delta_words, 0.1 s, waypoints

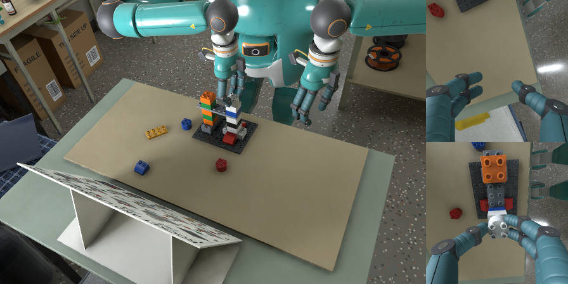R -1 626 712, 5 100 0, 49 -2 87, 22, tips 0 -20 145, 12 18 146, -12 21 146. L 187 582 595, 0 100 0, 79 0 61, 43, tips 0 31 145, 12 -29 147, -12 -29 147. Base. Camera 784, -6 75 66, 100 8 0

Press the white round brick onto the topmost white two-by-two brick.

R down 6 tipaway 0 close 15t500513495i500493498m500487496 L left 1 tipaway 0 open 1t500499500i500500500m500500500 B500500500
